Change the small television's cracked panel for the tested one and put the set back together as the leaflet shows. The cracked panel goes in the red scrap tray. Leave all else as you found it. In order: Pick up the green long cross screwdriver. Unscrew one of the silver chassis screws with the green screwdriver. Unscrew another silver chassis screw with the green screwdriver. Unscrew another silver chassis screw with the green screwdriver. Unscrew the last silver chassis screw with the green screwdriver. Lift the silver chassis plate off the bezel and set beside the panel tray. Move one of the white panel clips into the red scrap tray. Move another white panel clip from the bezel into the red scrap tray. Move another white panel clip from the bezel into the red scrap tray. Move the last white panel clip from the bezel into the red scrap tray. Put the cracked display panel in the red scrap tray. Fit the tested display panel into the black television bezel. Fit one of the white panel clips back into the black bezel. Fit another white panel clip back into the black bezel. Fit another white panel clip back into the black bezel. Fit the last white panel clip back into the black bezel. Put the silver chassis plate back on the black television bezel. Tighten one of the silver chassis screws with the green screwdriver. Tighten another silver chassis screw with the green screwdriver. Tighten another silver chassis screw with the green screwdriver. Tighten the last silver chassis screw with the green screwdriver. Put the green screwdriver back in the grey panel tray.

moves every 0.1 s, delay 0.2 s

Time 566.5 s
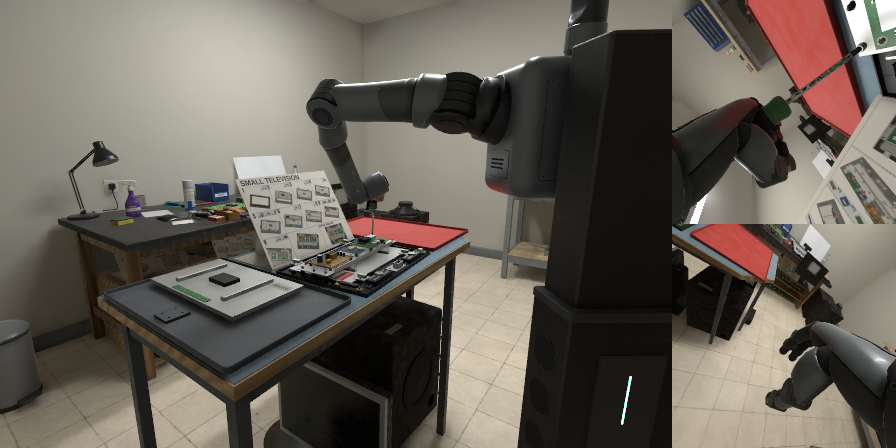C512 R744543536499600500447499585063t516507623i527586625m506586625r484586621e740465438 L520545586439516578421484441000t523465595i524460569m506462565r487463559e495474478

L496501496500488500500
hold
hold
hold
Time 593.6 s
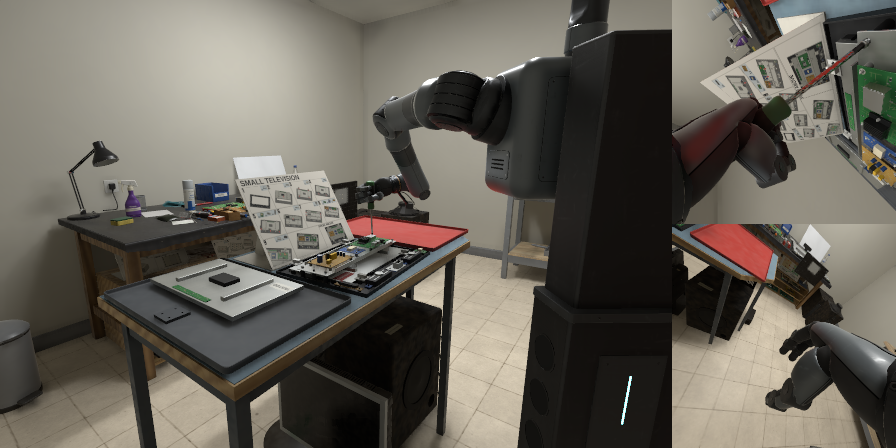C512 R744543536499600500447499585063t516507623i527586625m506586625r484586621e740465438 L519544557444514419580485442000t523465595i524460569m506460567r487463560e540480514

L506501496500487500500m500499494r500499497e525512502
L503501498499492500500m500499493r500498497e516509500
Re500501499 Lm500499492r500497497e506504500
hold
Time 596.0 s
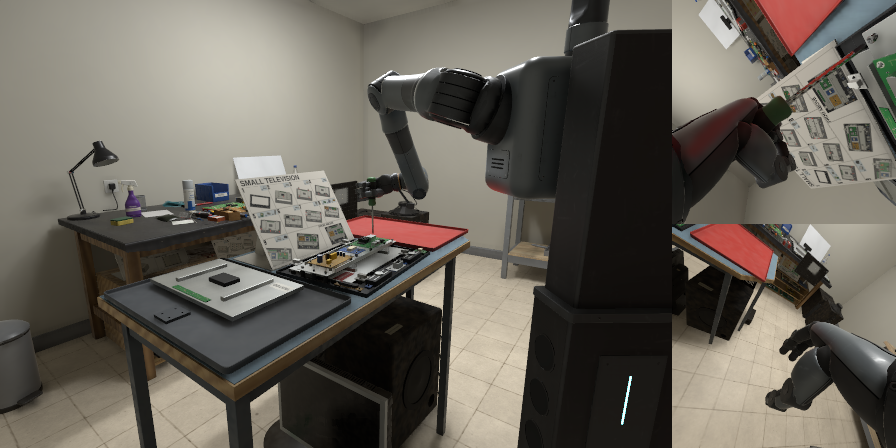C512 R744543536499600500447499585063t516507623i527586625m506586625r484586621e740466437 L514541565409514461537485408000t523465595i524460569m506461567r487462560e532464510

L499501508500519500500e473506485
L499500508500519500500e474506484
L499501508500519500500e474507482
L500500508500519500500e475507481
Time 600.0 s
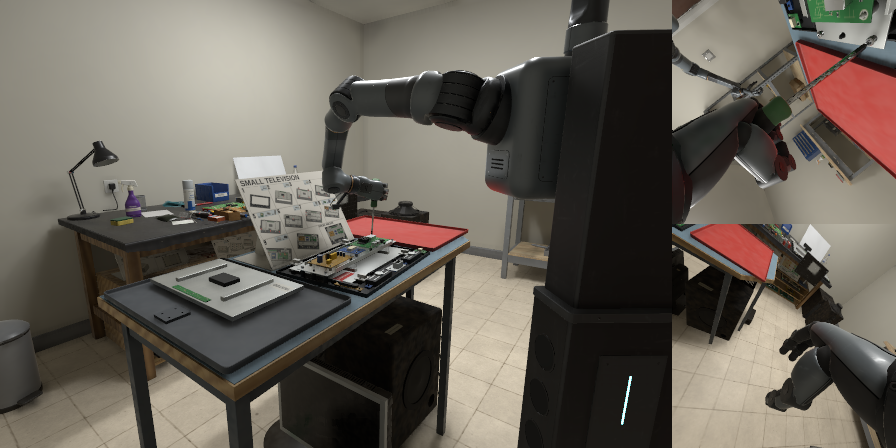C512 R744543536499600500447499585063t516507623i527586625m506586625r484586621e740465438 L541542585551514585416485552000t523465595i524460569m506461566r487462560e508469495

L500503499
L500503499
hold
L500501500
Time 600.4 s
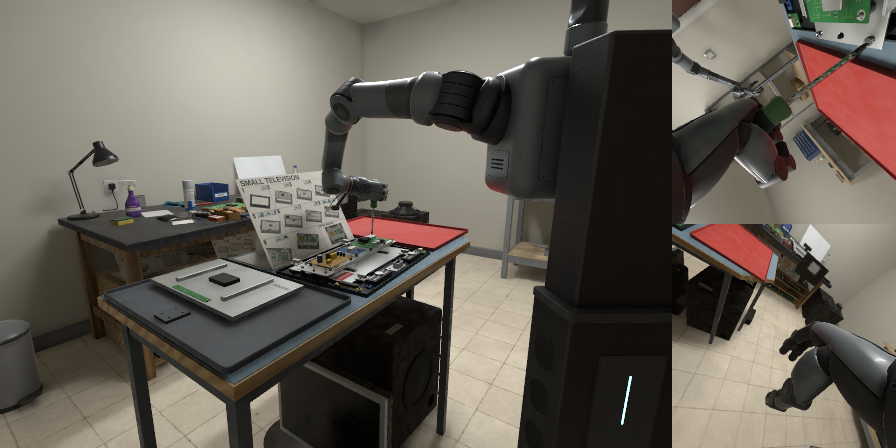C512 R744543536499600500447499585063t516507623i527586625m506586625r484586621e740465438 L540543585551514585416486553000t523465595i524460569m506461566r487462560e509471496

hold
hold
hold
hold
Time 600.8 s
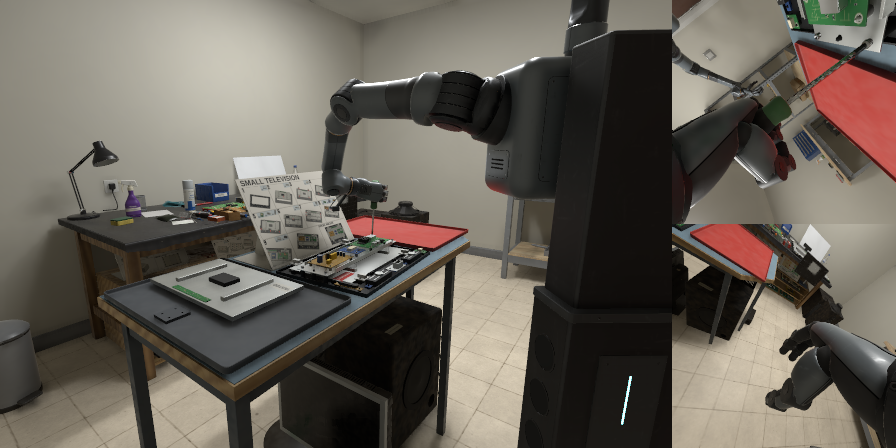C512 R744543536499600500447499585063t516507623i527586625m506586625r484586621e740465438 L541544585551514585416486553000t523465595i524460569m506461566r487462560e509471496

L501500500
hold
L500501500500499500500
L497501502500494500500
L495501503500489500500
L493501503500485500500
L492500503500482500500
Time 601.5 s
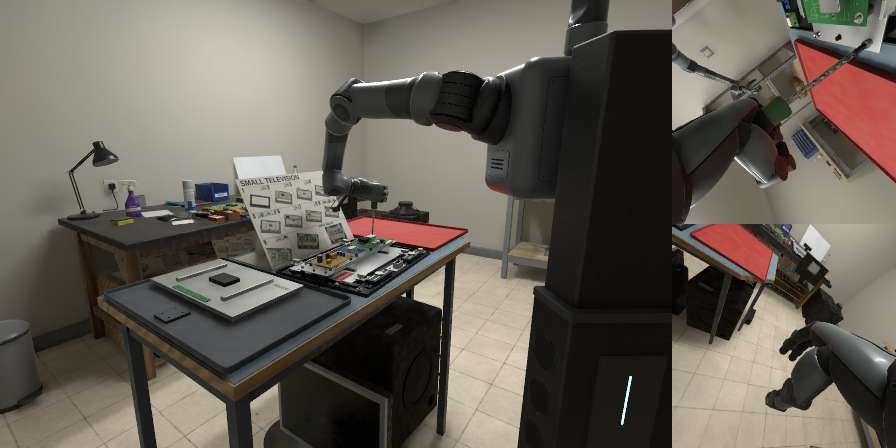C512 R744543536499600500447499585063t516507623i527586625m506586625r484586621e740465438 L540544586547514587414486549000t523465595i524460569m506461566r487462560e508471495

L491500503500481500500
L491500503501481500500
L491500502500481500500
L491501502500481500500
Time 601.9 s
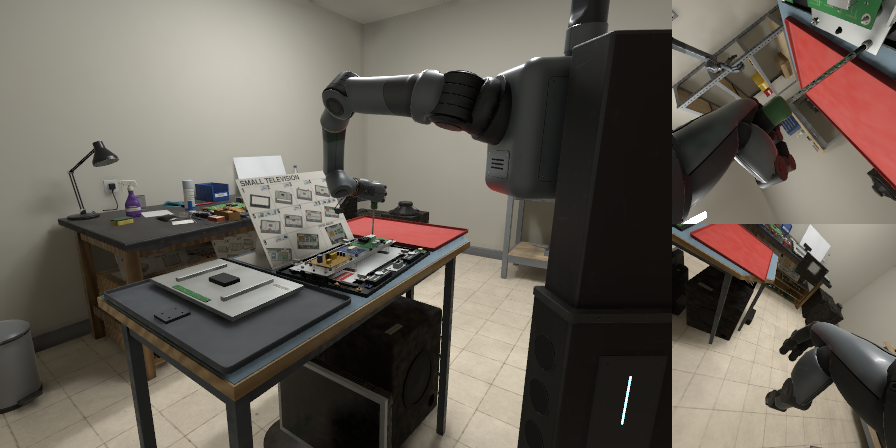C512 R744543535499600500447499585063t516507623i527586625m506586625r484586621e740465438 L536544588524514596404486526000t523465595i524460569m506461566r487462560e503467489

L491500501500481500500
L491500499500481500500
L492500499501481500500
L492500499501481500500
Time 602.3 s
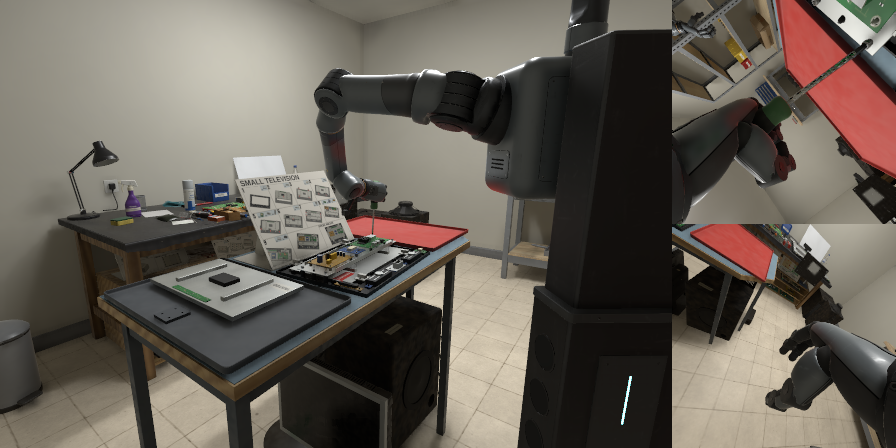C512 R744543536499600500447499585063t516507623i527586625m506586625r484586621e740465438 L531544589495514599401486497000t523465595i524460569m506461566r487462560e499467483

L490500498500481500500
L490499497500481500500m500497497r500501499e497506495
L490499497501481500500
L490499497501480500500r500501498
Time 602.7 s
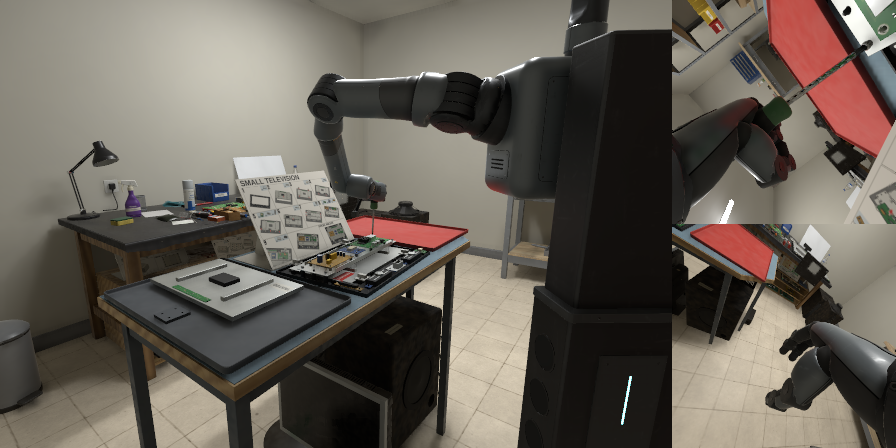C512 R744543536499600500447499585063t516507623i527586625m506586625r484586621e740465438 L526544588467514593406486469000t523465595i524460569m506461566r487462560e495471477

L491500496501480500500
L492500495501480500500m500498495
L492501494501480500500r500499498
L492501493501480501500
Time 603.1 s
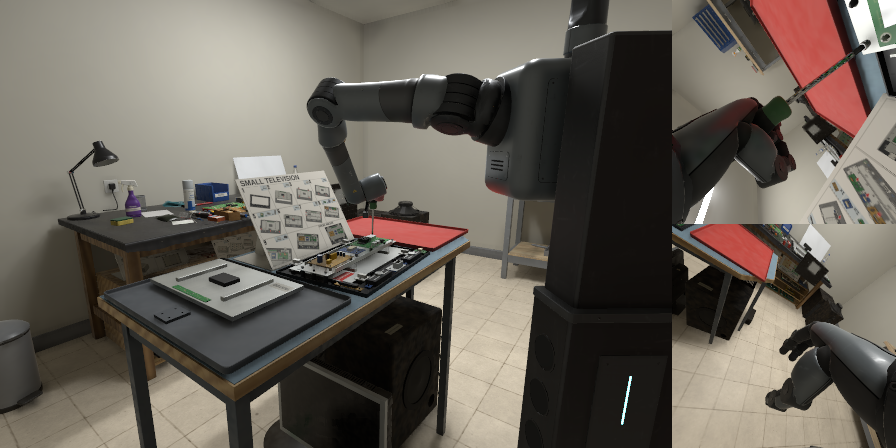C512 R744543536499600500447499585063t516507623i527586625m506586625r484586621e740466437 L521544586442514580419487443000t523465595i524460569m506461567r487463560e495474478

L493501493500480501500e508505514
L493501493500480501500e509505515
Re500501499 L495501494501482501500e509506514
L496501495501485501500
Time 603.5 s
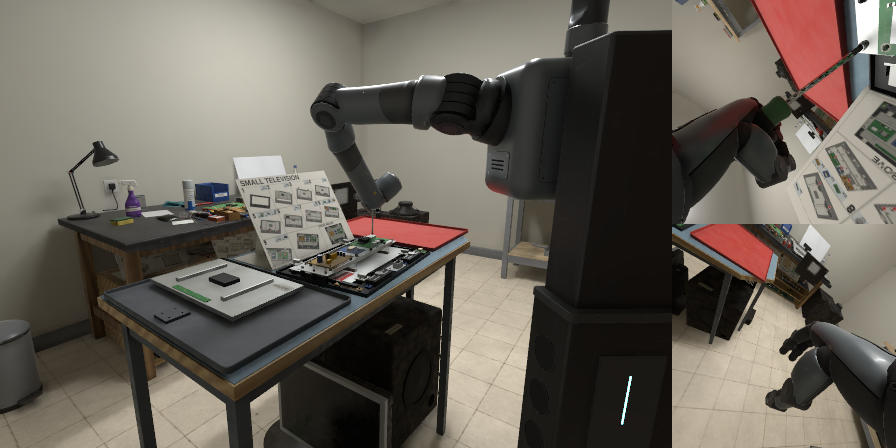C512 R744543535499600500447499585063t516507623i527586625m506586625r484586621e740465438 L517544582421514560439486422000t523465595i524460569m506461567r487463559e497476482

L497501496500491501500
L499501499
hold
hold
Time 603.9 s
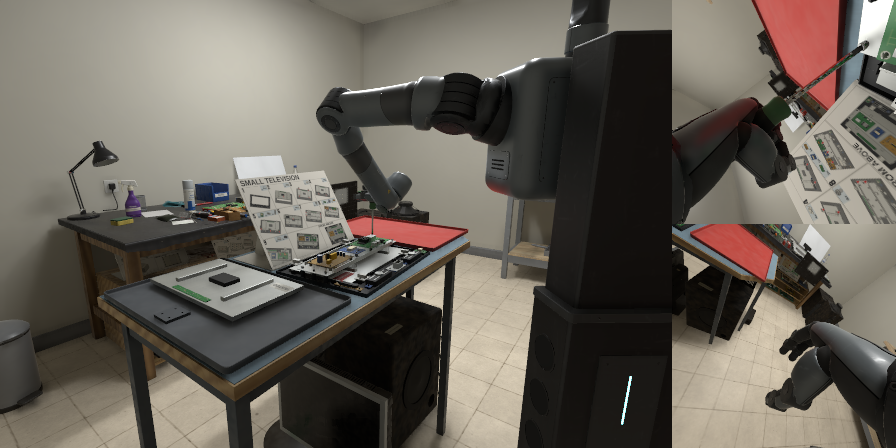C512 R744543535499600500447499585063t516507623i527586625m506586625r484586621e740465437 L515544579411515542456486411000t523465595i524460569m506461567r487463559e500477486

L498500498501494501500
L497500495501488501500
L497500494501484501500
L496500493500482501500
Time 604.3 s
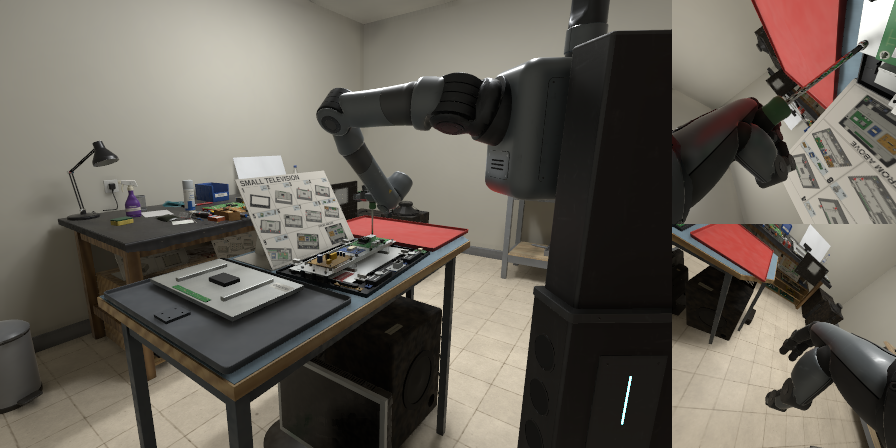C512 R744543535499600500447499585063t516507623i527586625m506586625r484586621e740465437 L514544579409515539459486410000t523465595i524460569m506461567r487463559e500478487

L497500492500481501500
L498500491500480501500
L498501491500480501500e516509516
L498501491500481501500
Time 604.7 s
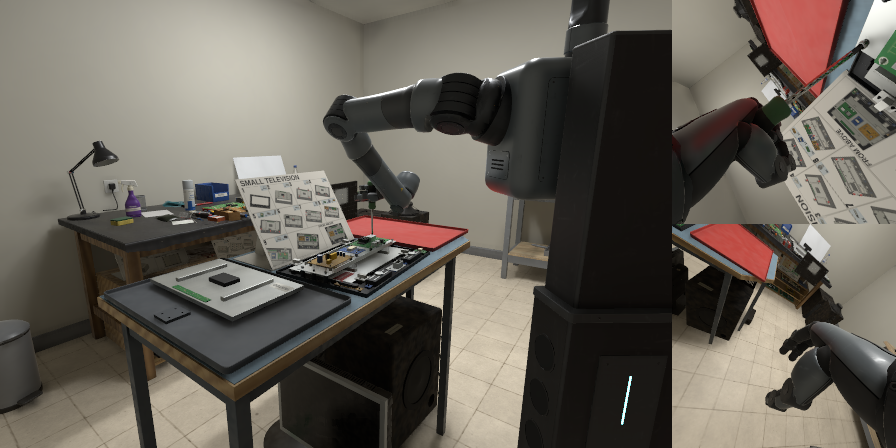C512 R744543536499600500447499585063t516507623i527586625m506586625r484586621e740465437 L512544574402515514484486402000t523465595i524460569m506461567r487463559e505482492

L499500491500481501500
L500500491500480501500
L501500491500480501500
L501499491500481501500
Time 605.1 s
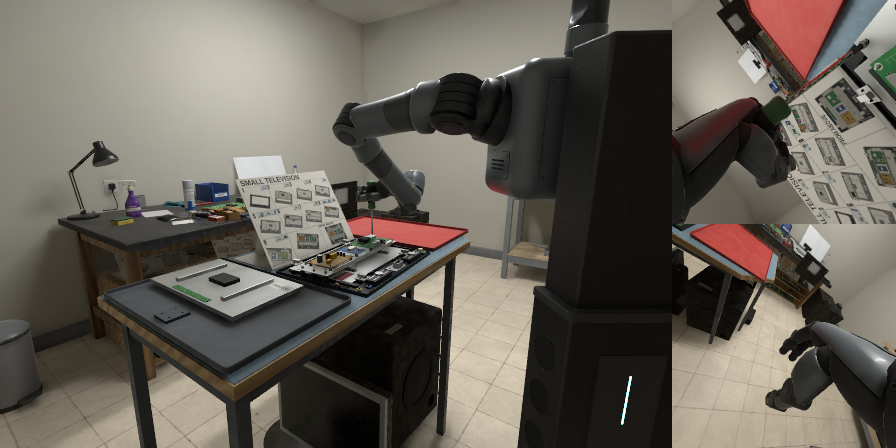C512 R744543535499600500447499585063t516507623i527586625m506586625r484586621e740465437 L512544569402515485513486402000t523465595i524460569m506461567r487463559e510486497

L502499491500481501500
L503500492499481501500e523492517
L504500492499481501500e530474522
L505500492500481501500e534474522
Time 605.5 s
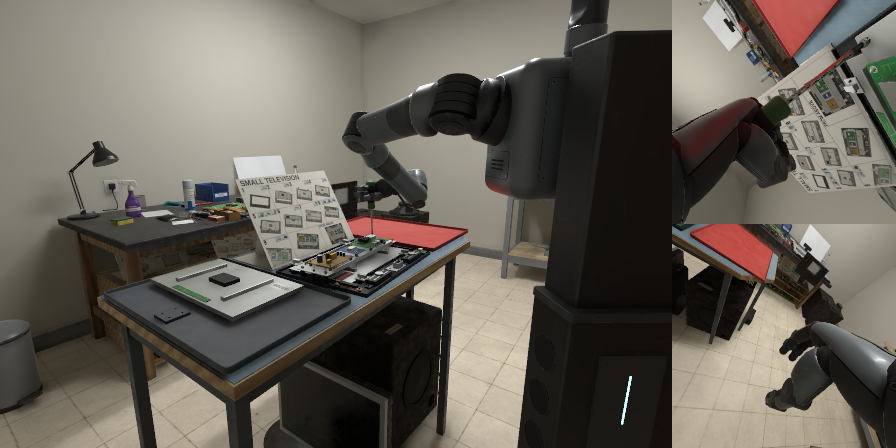C512 R744543536499600500447499585063t516507623i527586625m506586625r484586621e740465437 L513544564411514457541486410000t523465595i524460569m506461567r487463560e517491501

Re501502499 L506500492500481501500e533481518
L506500492500481500500e531488514
L506500493500481500500e531494512
L505499494499480500500m500498497r500498500e531500510
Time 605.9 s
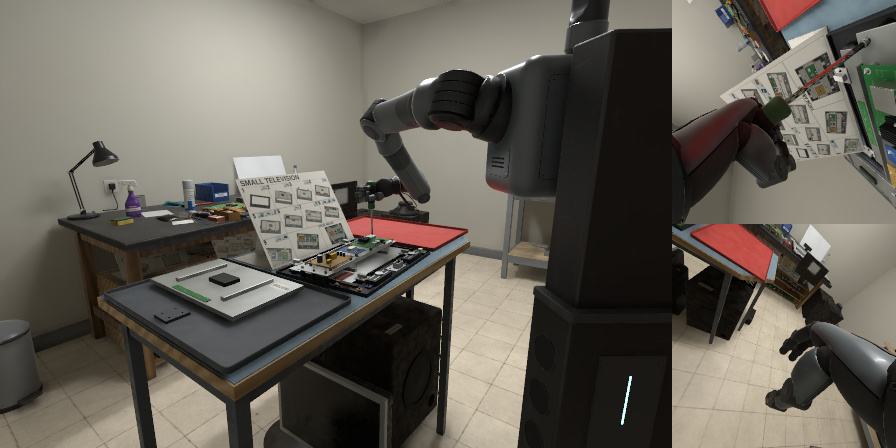C512 R744543536499600500447499585063t516507623i527586625m506586625r484586621e740465438 L516544560427513433566487426000t523465595i524460569m506461567r487463560e531481510

L506499494499480500500m500497496e531502507
Re500498501 L506499494500481500500m500498496r500497499e531505506
L506500495500484500500m500498495e530508504
L506500497500487500500m500499494r500497497e527511501
